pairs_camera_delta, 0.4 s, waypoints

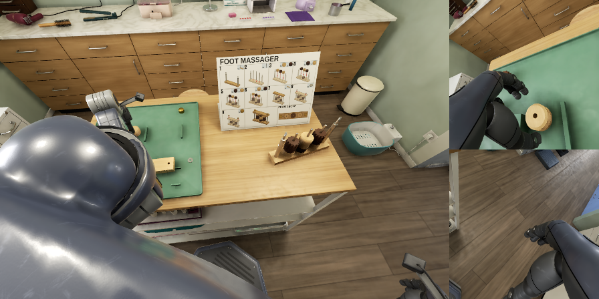R 410 356 433, -19 61 76, 91 -18 37, 96, tips 15 -12 123, 21 106 124, 4 106 125, -13 107 122, -28 104 102. L -403 -108 764, 0 56 83, 50 71 -49, 65, tips 15 -7 124, 24 -87 125, 6 -87 125, -10 -40 66, -21 -39 59. Base. Head 33 56. Camera 1497, 0 -56 -83

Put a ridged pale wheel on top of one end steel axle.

R: position x=+0 y=+0 z=+0 rotation rx=+0.1 ry=-0.1 rz=+0.0 | L: position x=-1 y=+15 z=+21 grip=-6 thumb thumb_x=+0 thumb_y=-3 thumb_z=+0 index index_x=-1 index_y=+2 index_z=+0 middle middle_x=+0 middle_y=+2 middle_z=+0 ring ring_x=+0 ring_y=+0 ring_z=+0 little little_x=+0 little_y=+0 little_z=+0 | base forward=+0 left=+0 turn_left=+0.0 | head pan=-0.1 tilt=+0.0
